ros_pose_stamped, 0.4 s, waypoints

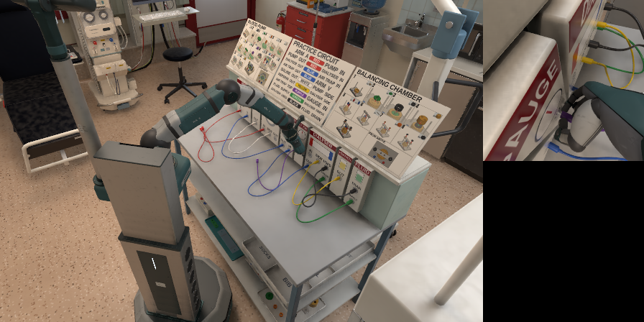R 510 -540 983, 72 4 -69, -55 -58 -60, 5, tips 14 34 105, 19 62 109, 6 45 63. Base. Camera -826 -526 1978, 75 16 -64, 21 -98 0
pose: {position: {x: 0.5096, y: -0.5403, z: 0.9826}, orientation: {x: -0.822, y: 0.414, z: -0.341, w: 0.193}}
gripper: {position: 0.0048}
thumb: {thumb_x: 0.0139, thumb_y: 0.0337, thumb_z: 0.1053}
index: {index_x: 0.0187, index_y: 0.0615, index_z: 0.1086}
middle: {middle_x: 0.0064, middle_y: 0.0454, middle_z: 0.0627}
base: {forward: 0.0000, left: 0.0000, turn_left: 0.000}

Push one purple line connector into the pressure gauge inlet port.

pose: {position: {x: 0.5049, y: -0.5360, z: 0.9804}, orientation: {x: -0.823, y: 0.413, z: -0.339, w: 0.193}}
gripper: {position: 0.0135}
thumb: {thumb_x: 0.0168, thumb_y: 0.0275, thumb_z: 0.1062}
index: {index_x: 0.0173, index_y: 0.0673, index_z: 0.1081}
middle: {middle_x: 0.0064, middle_y: 0.0433, middle_z: 0.0729}
base: {forward: -0.0002, left: 0.0000, turn_left: 0.000}
